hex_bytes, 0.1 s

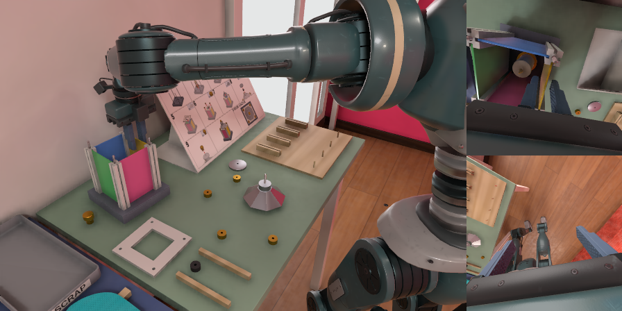R 580 231 910, 0 100 0, 99 0 15, 110. L -243 475 774, 0 100 0, 63 0 78, 22. Base. Camera 614, 0 55 83, 100 0 0

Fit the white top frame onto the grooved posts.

8008008008008008000008007FF7B4800800800CC5800800800
